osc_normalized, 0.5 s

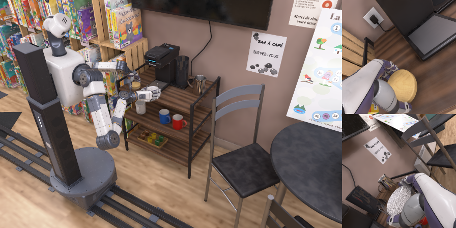R 462 -299 413, 94 28 -20, 29 -96 0, 78, tips 15 4 124, 20 98 126, 4 96 126, -13 96 122, -28 94 107. L 588 4 280, 1 0 -100, -99 -12 -1, 78, tips 15 -3 125, 21 -96 125, 4 -95 125, -12 -89 121, -27 -91 108. Base. Camera -690 -1390 1358, 63 51 -59, 63 -78 -1

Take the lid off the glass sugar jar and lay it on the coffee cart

[0.000, 0.000, 0.000, 0.000, 0.000, 0.000, -0.32, 0.000, 0.000, 0.000, 0.000, 0.000, 0.000, 0.000, 0.000, 0.000, 0.000, 0.000, 0.000, 0.000, 0.000, 0.000, -0.025, 0.016, 0.195, -0.048, -0.001, 0.007, -1.00, -0.001, 0.131, -0.014, 0.001, -0.086, -0.013, -0.001, -0.087, 0.000, -0.001, -0.091, 0.000, -0.004, -0.070, -0.032, 0.000, 0.000, 0.000]
